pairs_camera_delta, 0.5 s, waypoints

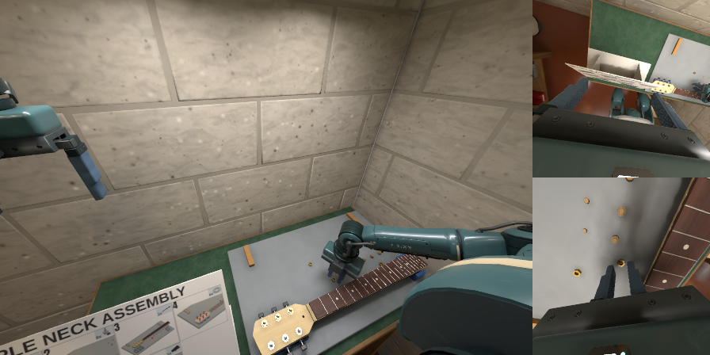R 234 334 603, -2 85 53, 76 36 -55, 22. L -315 32 254, 0 85 53, 93 -20 32, 110. Base. Head -22 32. Camera 650, 0 -85 -53

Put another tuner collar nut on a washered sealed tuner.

R: position x=+1 y=+19 z=+14 rotation rx=+0.0 ry=+0.4 rz=+0.3 grip=-1 | base forward=+0 left=+0 turn_left=+0.0
